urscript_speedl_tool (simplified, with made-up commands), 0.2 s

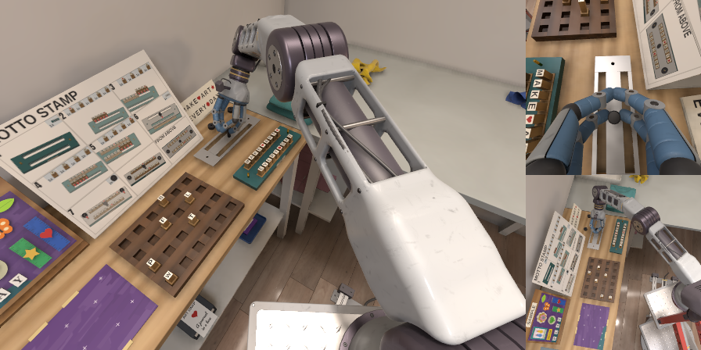R -121 535 606, -32 82 -48, -84 0 55, 0, tips 18 -4 145, 18 5 145, -18 15 146, -18 -13 146. Base. Head 2 52. Camera 578, 0 79 61, 100 0 0

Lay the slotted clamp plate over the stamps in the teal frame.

speedl(in_tool([0.064, -0.008, -0.091, 0.00, 0.00, 0.00]), a=5)
rq_move(255)
set_thumb([0.000, 0.000, 0.000])
set_index([0.000, 0.000, 0.000])
set_middle([0.000, 0.000, 0.000])
set_ring([0.000, 0.000, 0.000])
set_base([0.000, 0.000, 0.00])
set_head([0.00, 0.00])
